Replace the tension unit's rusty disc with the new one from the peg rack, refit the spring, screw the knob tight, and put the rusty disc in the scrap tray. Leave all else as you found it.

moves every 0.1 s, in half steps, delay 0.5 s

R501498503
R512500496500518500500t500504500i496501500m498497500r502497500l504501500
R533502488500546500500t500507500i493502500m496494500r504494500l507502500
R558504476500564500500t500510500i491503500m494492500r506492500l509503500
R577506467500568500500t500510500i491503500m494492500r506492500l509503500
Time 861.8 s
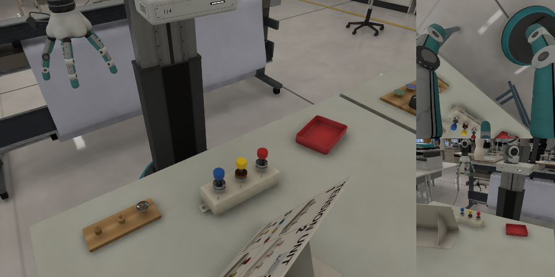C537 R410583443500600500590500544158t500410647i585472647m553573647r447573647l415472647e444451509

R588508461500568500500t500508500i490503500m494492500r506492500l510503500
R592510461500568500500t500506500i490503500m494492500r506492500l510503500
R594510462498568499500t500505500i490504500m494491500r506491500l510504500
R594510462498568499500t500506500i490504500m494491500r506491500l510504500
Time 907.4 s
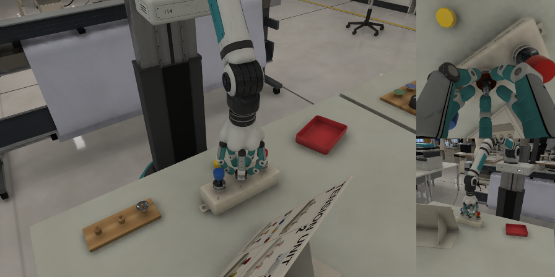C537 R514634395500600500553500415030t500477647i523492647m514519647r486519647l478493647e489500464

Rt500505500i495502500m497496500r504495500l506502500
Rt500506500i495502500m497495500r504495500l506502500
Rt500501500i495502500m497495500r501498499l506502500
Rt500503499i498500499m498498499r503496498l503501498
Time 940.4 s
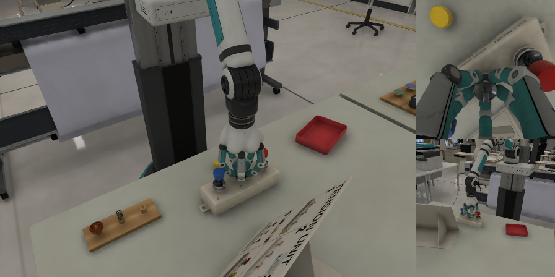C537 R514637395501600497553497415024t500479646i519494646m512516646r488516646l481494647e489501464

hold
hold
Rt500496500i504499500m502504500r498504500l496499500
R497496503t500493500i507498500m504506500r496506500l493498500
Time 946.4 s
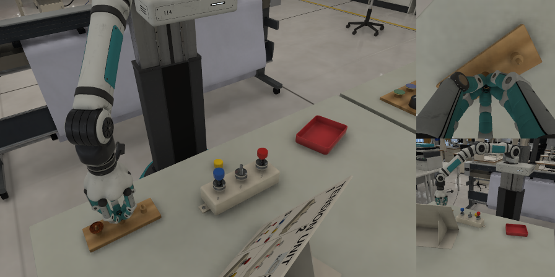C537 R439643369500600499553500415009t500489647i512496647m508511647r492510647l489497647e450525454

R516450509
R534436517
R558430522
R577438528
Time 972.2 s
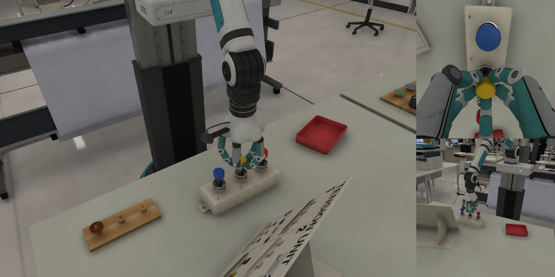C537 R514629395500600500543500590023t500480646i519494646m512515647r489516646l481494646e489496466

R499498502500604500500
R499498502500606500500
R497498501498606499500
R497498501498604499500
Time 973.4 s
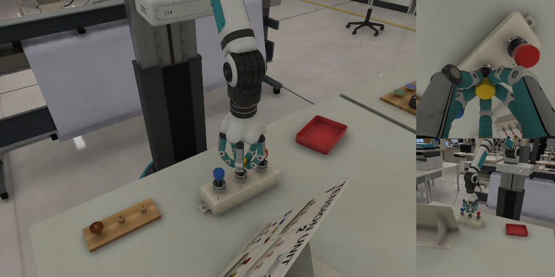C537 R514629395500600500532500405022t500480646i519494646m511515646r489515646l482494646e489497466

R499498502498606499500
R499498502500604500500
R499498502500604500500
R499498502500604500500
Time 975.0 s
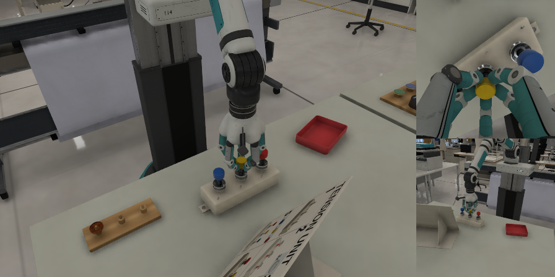C537 R514629395500600500448500585022t500481646i519494646m511515646r489515646l482494646e488497466

R500498500500494500500
R497498501500482500500t500499500m500501500r500501500l499500500
R497498501500444500500i500499500r499500500
R499498502500410500500t500497500i502498500m502501500r498502500l497499500
R499498502500398500500i502499499m502501499r498502499
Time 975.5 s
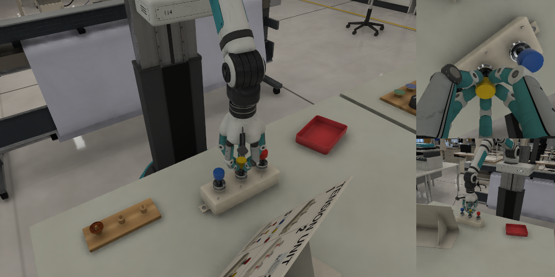C537 R514629395500600501447500585024t500480646i520494646m512516647r489516646l481494646e489497466

R497498501500396500500t500499500m502501499
R497498501500396500500i501500500
R497500501501396498500t500499500m501502500r499501501
R497498501501394498500i501499501r499501501l499500500
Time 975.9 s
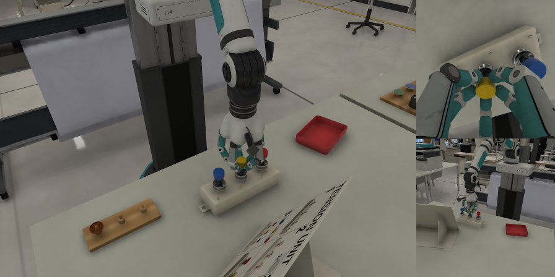C537 R514629395500600501425499566027t500478646i521494646m512518647r487517647l480493646e489497466

R497498501500394500500i501499501
R499498502500396500500r500501500
R499498502500396500500
R497498501500396500500
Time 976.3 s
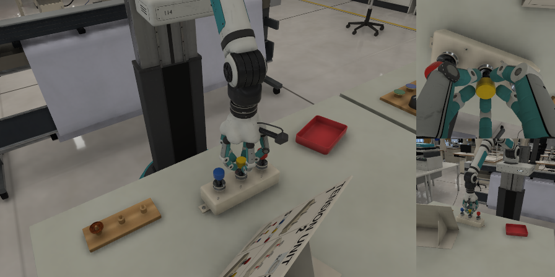C537 R514629395499600500400499493031t500477646i523493646m514519646r486519646l477492646e489497466

R497498501500396500500
R497498501500396500500
R499498502500394500500
R499498502500394500500
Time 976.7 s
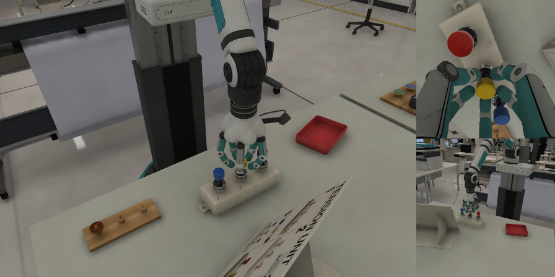C537 R514629395499600500435500424033t500475646i524492647m515520646r485520646l477492646e489497466

R499498502500396500500
R497498501500396500500
R497498501500396500500
R497498501500396500500
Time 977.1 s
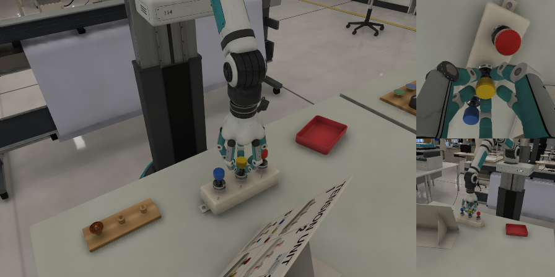C537 R514629395499600500509500400034t500475646i524492647m515520646r485521646l477492646e489497466

R497498501500396500500
R499498502500394500500
R499498502500394500500
R499498502500396500500
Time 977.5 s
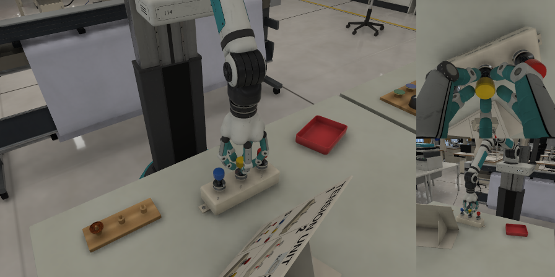C537 R514629395500600499577500436034t500475646i524492647m515520646r485521646l477492646e489496466

R497498501500396500500
R497498503500396500500
R497498503500396500500
R497498501500396500500
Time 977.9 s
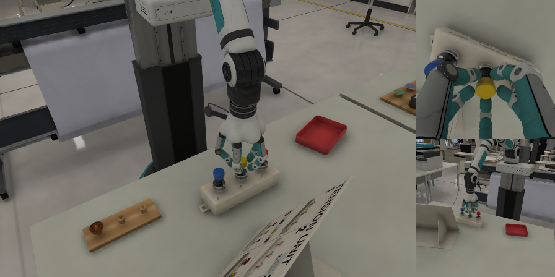C537 R514629395500600499599500511034t500475646i524492647m515520646r485521646l477492646e489496466

R497498501500394500500
R499498502500398500500
R499498502500432500500
R497498501500472500500
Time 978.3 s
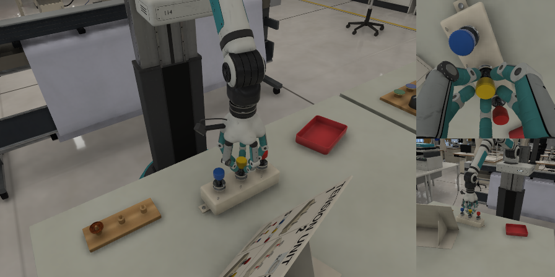C537 R514629395500600500563500578034t500475646i524492647m515520646r485521646l477492646e489497466

R497498501
hold
Ri499501500r500499500
Rt500503500i496502500m498497500r502496500l503501500
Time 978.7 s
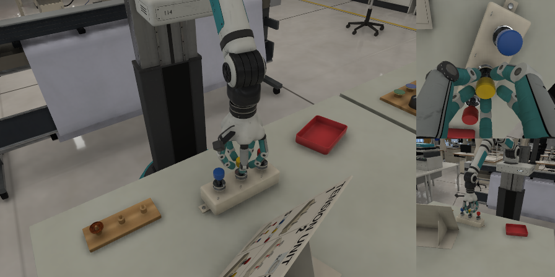C537 R514629395500600500492500600034t500475646i524492647m515520646r485521646l477492646e489497466

R497498501500502500500i495502500l504501500
R497498501500504500500t500504501i495502500m497497501r503496500
R497498501498510499500t500504501i495501500m497497500r503496500l504501500
R499498502498540499500t500504500i499500499m497496500l504501500
R499498502501580498500t500502499i496501498m498497499r502498499l502501499
R499500502501600498500t500505497i490504495m495493496r505492495l507502496
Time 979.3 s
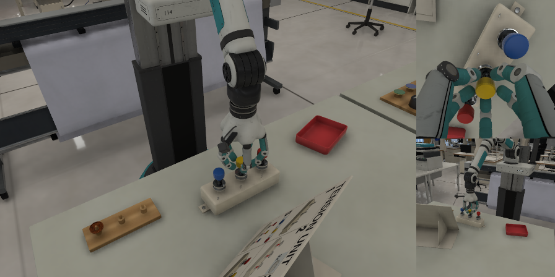C537 R514629395500600500486500599032t500476646i523493647m514520646r486520647l477493646e489497466

R497500501500604500500t500510494i484506492m491489492r507488492l512504493
R499498502500604500500t500511494i484506491m490488491r508487491l514504492
R499496502500604500500m491489492
R499496502500606500500r507487492
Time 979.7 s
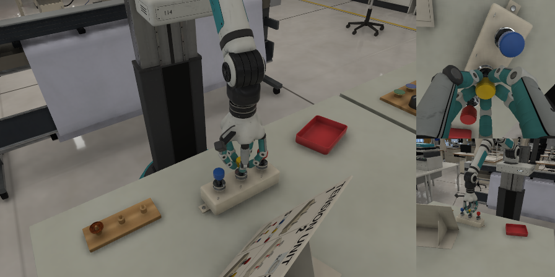C537 R514629395500600500501500600025t500480647i519493648m512517647r488517647l480494647e489496466

R499496502500606500500i486507492l514503493
R499496502500604500500
R499496502500604500500
R497496501500604500500
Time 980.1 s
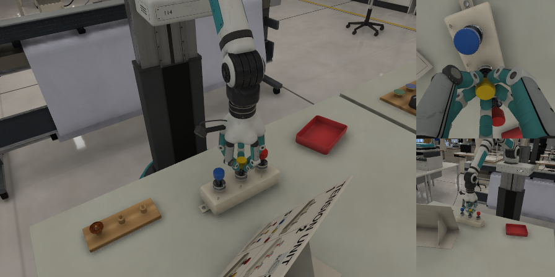C537 R514629395501600500570500571022t500481646i518494647m511515646r489516646l481494646e488496466

R497496501500606500500
R497496501500606500500
R497496501501604498500
R497496501501604498500
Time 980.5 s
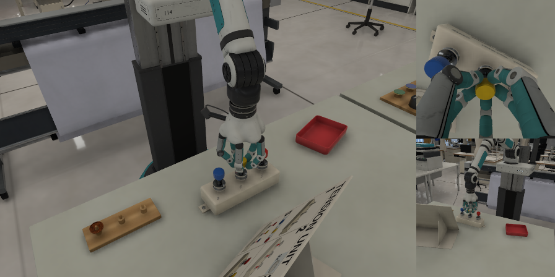C537 R514629395500600499600500500022t500481646i518494646m511515646r489516646l481494646e489496466

R497496501500606500500
R497496501500606500500r506486492
R497496501498604499500
R497496501498604499500
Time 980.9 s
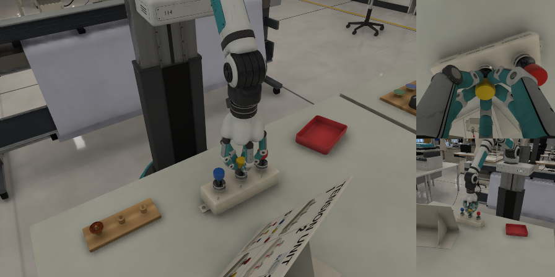C537 R514629395499600500570500428022t500481646i518494646m511515646r489516646l481494646e489497466

R497496501500604500500
R497496501500604500500
R497496501500606500500
R497496501500606500500
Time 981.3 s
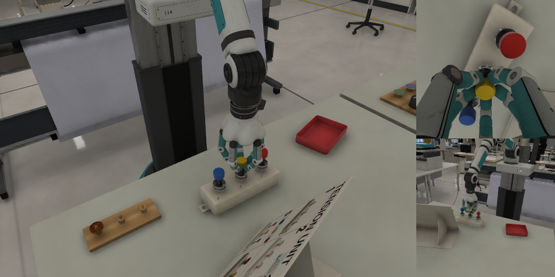C537 R514629395499600500498500400022t500481646i518494646m511515646r489516646l481494646e489497466

R498496504500604500500
R498496504498604499500
R499496502498606499500
R499496502500606500500
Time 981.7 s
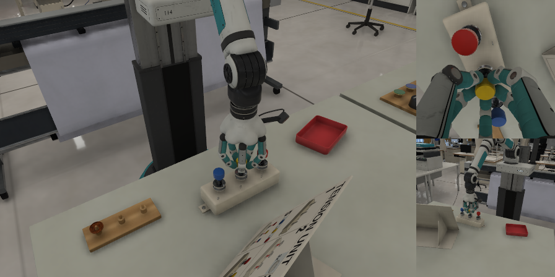C537 R514629395499600500428500431022t500481646i518494646m511515646r489515646l481494646e489497465

R499496502500604500500
R499496502500604500500
R499496502500584500500m493489493r506486492l514504492
R499496502500544500500
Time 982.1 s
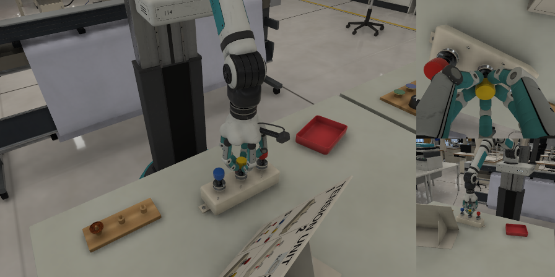C537 R514629395500600501400500503022t500481646i518494646m511515646r489515646l481494646e489497465

hold
hold
Rt500508496i489505494m494492495r505488494l511503494
R499496502500498500500t500503499i496502498m498497498r502495498l504501498
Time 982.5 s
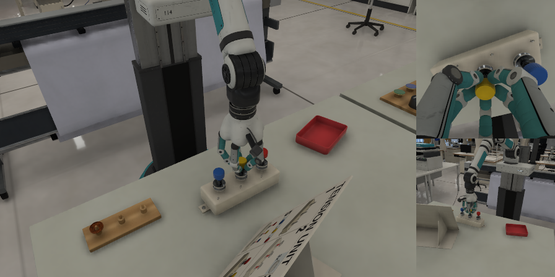C537 R514629395500600501432500574022t500481646i518494646m511515646r489516646l481494646e488497465

R499496502500494500500t500499500i501500500m501500500r500501500l499500500
R499496502500486500500
R499496502500452500500m500500499r500500499
R499498502500416500500t500499499i500500499m500500499r499500499l499500499
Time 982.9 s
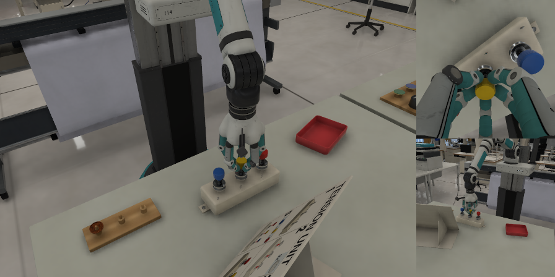C537 R514630395500600501448500585022t500481646i518494646m511515646r489516646l481494646e488497465

R499498502500398500500t500497499i502499499m501501499r498502499l498499499
R499498502500396500500t500496500i503498500m502502500r498503500l497499500
R497498501500396500500t500498501i503498500m503502500
R497498501500396500500i501499500m501501500
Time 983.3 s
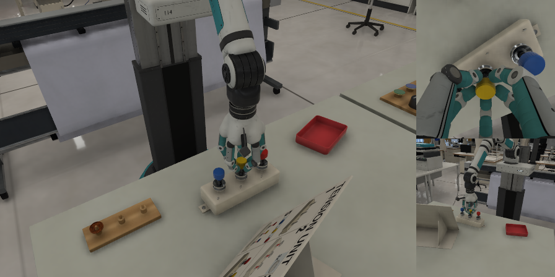C537 R514629395500600501440500580026t500479646i520494647m512517647r488517647l480493646e489497465

R497498503500394500500i502500500m501501500
R498498504501394498500t500499500l499500501
R499498502501396498500i501500500
R498498499500396500500
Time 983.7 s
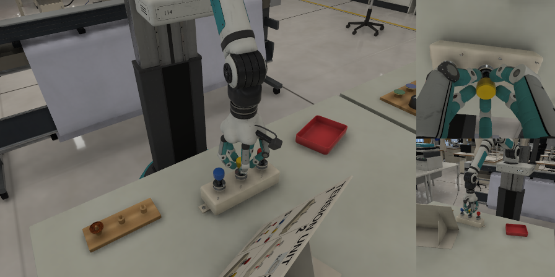C537 R514629395499600501401499517031t500476646i522493646m513519646r486519646l478493645e489497465

R497498501500396500500
R499498502500396500500
R497498501500396500500
R497498501500394500500
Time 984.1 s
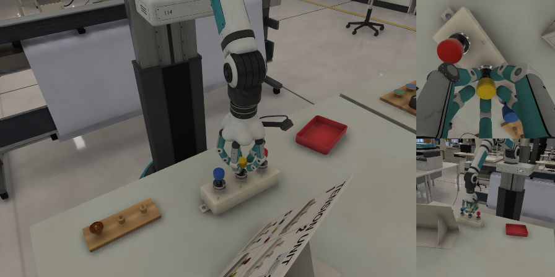C537 R514629395500600501419500441033t500475647i524493647m514520646r486520646l477492646e489497466

R497498501500394500500
R497496501500396500500
R497496501500396500500
R497498501500396500500
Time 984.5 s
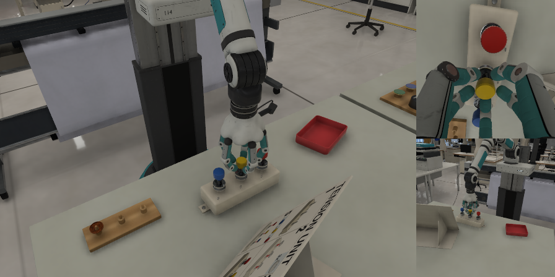C537 R514629395499600500485500401033t500475647i524493646m514520646r486520646l476492647e489497466

R499498502500396500500
R499498502500396500500
R497498501500394500500
R497498501500394500500
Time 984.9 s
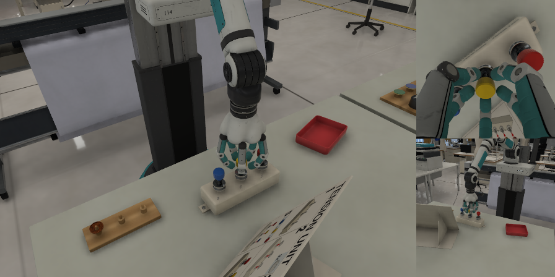C537 R514629395499600499560500420033t500475647i524493646m514520646r486520646l476492647e489497466

R497498501500396500500
R499498502500396500500
R499498502500396500500
R497496501500396500500
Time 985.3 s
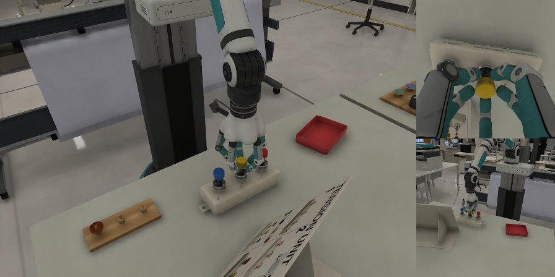C537 R514629395500600499599500487033t500475647i524493646m514520646r486520646l476492647e489496466

R497496501500396500500
R497498501500396500500
R499498502500396500500
R499498502500422500500
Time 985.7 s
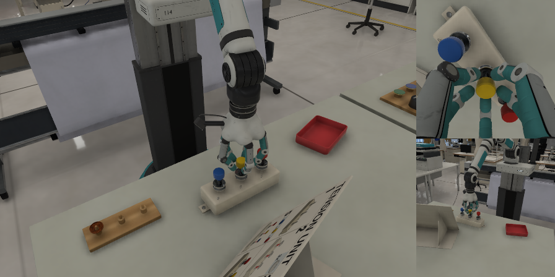C537 R514629395500600500579500561033t500475647i524493646m514520646r486520646l476492647e489497466

R497498501500464500500
hold
hold
hold
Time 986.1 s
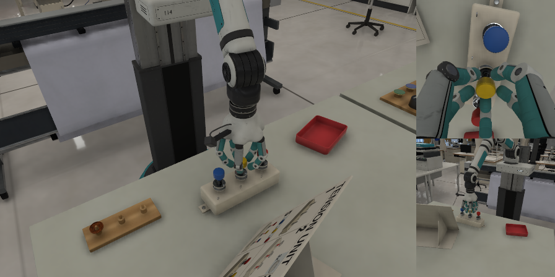C537 R514629395500600500512500599033t500475647i524493646m514520646r486520646l476492647e489497466

Rt500504500i497501500m499498500r502498500l504501500
R499498502501502498500t500505500i495501500m498497500r502497500l505502500
R499498502500506500500t500505500l505502500
R497498501500514500500t500505500i495501500m498497501r502497501l505502500
R499498502498548499500m498497501r502497501
R497498501498584499500t500501500i499501500m500499500r500499500l502500500
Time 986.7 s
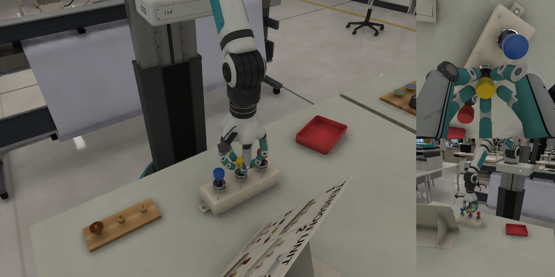C537 R514629395500600500486500599033t500475647i524493646m514520646r486520646l476492647e489497466

R497500503500600500500t500504497i493503496m496495496r503495496l507501496
R497500501500604500500t500509495i488505493m492490493r507490493l513503493
R499500502500606500500t500512494i484506491m490488492r509488492l516504491
R499498502500606500500
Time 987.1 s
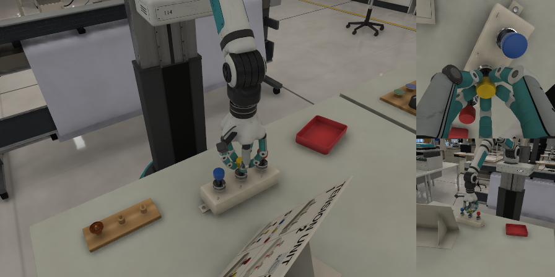C537 R514629395500600501492499600026t500480647i520493647m513518647r487517647l481494647e489497465

R499498502500604500500i485505492
R499498502500604500500
R499498502501606498500
R499498502501606498500
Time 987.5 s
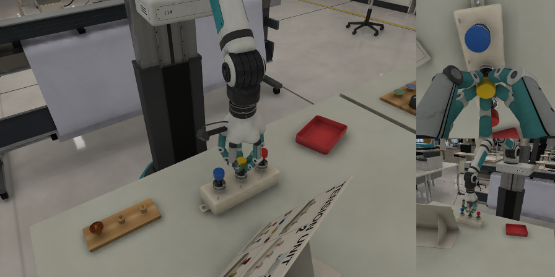C537 R514629395500600500558500582023t500481646i519494647m512516646r488516646l482495647e489497466

R499498502500604500500
R499498502500604500500
R499498502500606500500
R499498502500606500500
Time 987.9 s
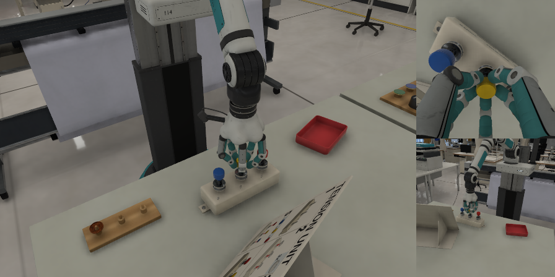C537 R514629395500600500599500516022t500481646i519494647m512516646r489516646l482495647e489497466

R499498502500604500500
R499498502498604499500
R500498500498604499500
R500498500500604500500
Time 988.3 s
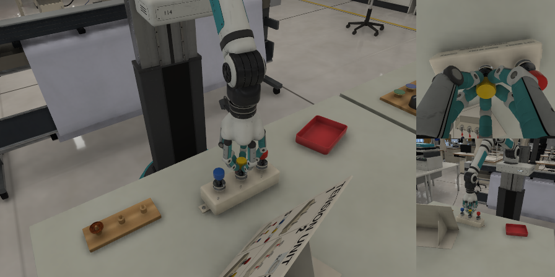C537 R514629395500600500581500441022t500481646i519494647m512516646r489516646l482495647e489497466

R500498500500606500500
R500498500500606500500
R500498500500604500500
R498498499500604500500m493488493l515503492
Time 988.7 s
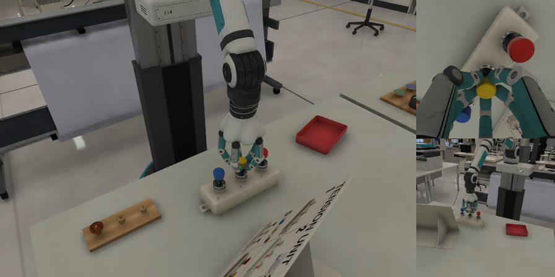C537 R514629395500600500514500401022t500481646i519494646m512516646r489516646l482495647e489497466

R497498501498606499500
R497498501498606499500
R498498499500604500500
R498498499500604500500
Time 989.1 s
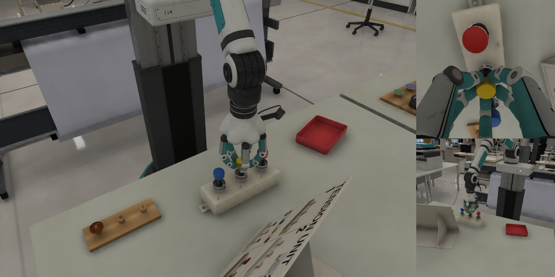C537 R514629395499600501439500421022t500482646i518494646m511516646r488516646l482495647e489497466

R497498501500604500500
R497498501500606500500
R497498501500604500500
R497498501500576500500
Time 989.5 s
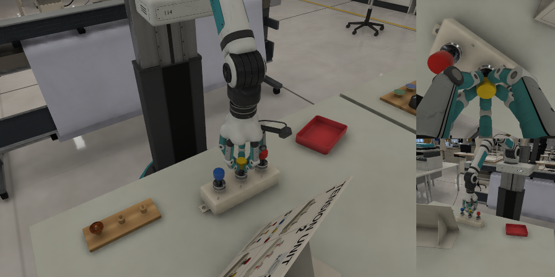C537 R514629395500600500401500488022t500481646i518494646m512516646r489516646l482495647e489497466

R497498501500536500500
hold
Rm492488492l515502491
Rt500510495i486504492m492489493r508490494l515502492
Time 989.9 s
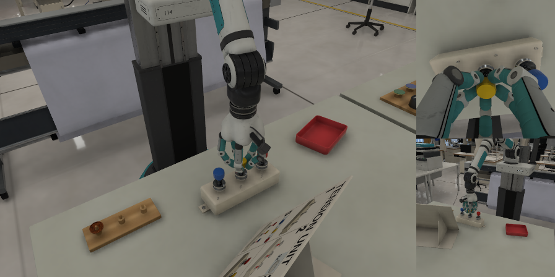C537 R514629395500600501422500562022t500482646i518494646m512516646r489516646l482495647e489497465

R497498501500498500500t500505498i493502497m496494497r504495497l507501497
Rt500499500i499500500m500500501r500500501l500500501
R497498501500496500500i501500500m501500500r500501500l499500500
R497498501500494500500m500500499
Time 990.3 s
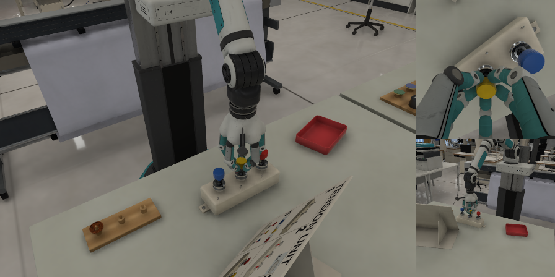C537 R514629395500600500448500586022t500482646i518494646m512516646r489516646l482495647e489497465

R499500502500468500500t500500499i501500499m501501499r500501499l500500499
R499500502500428500500t500499499r499501499l499500499
R497498501500404500500t500495500i504498500m503504500r497504500l495499500
R497498501500398500500i504498500r497504500l494498499
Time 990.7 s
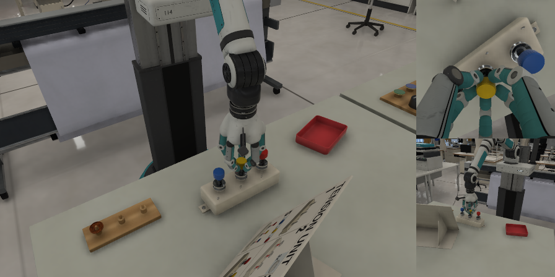C537 R514629395500600500447500585025t500480647i519493647m512517647r488517647l481494647e489497465

R497498501500396500500i503499500r498503500l496498500
R499498502500396500500m500500501r500501500
R499498502501396498500m500499500
R497498501501396498500
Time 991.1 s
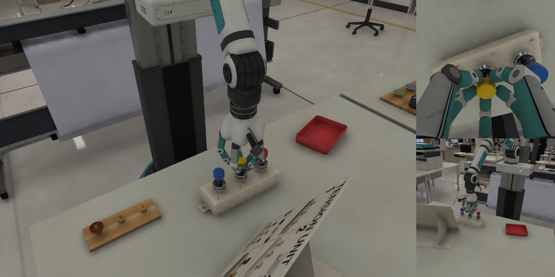C537 R514629395500600501420500560028t500479646i521494646m513518646r487518646l480494647e489497465

R497498501500396500500
R497498501500396500500
R499498502500396500500
R497498501500396500500
